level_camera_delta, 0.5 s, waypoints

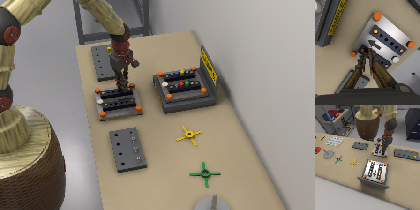R -145 1235 1398, 0 100 1, -64 1 -77, 8. Base. Camera 1298, 0 69 72, 100 0 0

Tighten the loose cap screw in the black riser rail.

R500500499500640501492 B500500500
